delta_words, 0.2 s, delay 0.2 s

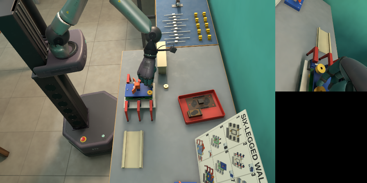R -34 857 653, 0 100 0, -37 0 -93, 8, tips 14 30 124, 17 61 125, 6 44 72, -10 41 65, -21 40 58. Base. Camera 972, -9 81 58, 99 12 0

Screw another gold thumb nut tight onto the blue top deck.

R left 4 away 1 tipaway 0 open 9t496495500i505506500m500500500r500500499l500500500 B500500500
